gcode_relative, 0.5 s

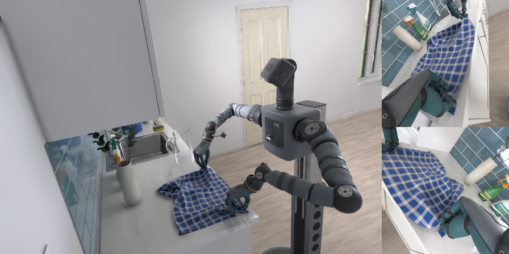R 368 -272 55, -1 0 -100, 93 37 -1, 0, tips 15 38 125, 22 51 126, 1 50 126, -13 46 122, -28 49 109. L 363 81 15, 1 -1 -100, -66 75 -2, 23, tips 15 -29 123, 21 -67 125, 4 -67 124, -13 -62 122, -27 -64 109. Camera 752 790 673, -29 -90 -32, -93 34 -13

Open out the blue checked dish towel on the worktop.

T1 G91 G1 X1.7 Y3.0 Z5.0
T2 G91 G1 X-0.5 Y0.3 Z-0.2 A0.4 B0.3 C0.0 S19.5
T2 M100 (thumb) 0.3 -8.4 -1.6
T2 M100 (index) -0.1 5.3 -0.8
T2 M100 (middle) 0.1 2.9 0.3
T2 M100 (ring) 0.0 1.7 0.0
